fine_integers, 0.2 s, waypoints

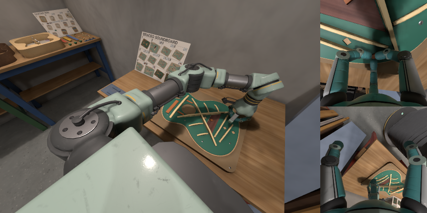R 332 -301 219, 0 1 -100, -35 94 0, 142, tips 0 -82 147, 71 41 147, -71 41 147. L 581 1 36, 0 0 -100, 60 80 0, 10, tips 0 12 133, 12 -6 134, -12 -6 134. Base. Head 45 50. Camera 81 52 527, 45 46 -77, 71 -71 0
33234,-30072,21903,-5537,30909,79,14210,0,-8184,14667,7072,4077,14674,-7077,4075,14672,58147,131,3634,10019,29761,26,1005,0,1227,13281,1179,-628,13377,-1181,-642,13388,0,0,0,7851,8704

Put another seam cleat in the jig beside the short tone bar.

33239,-30070,21904,-5537,30910,79,14210,0,-8180,14669,7073,4070,14675,-7073,4070,14675,58069,94,3092,10016,29761,25,0,0,981,13135,603,-370,13027,-585,-356,13019,2,-21,-2,7849,8704
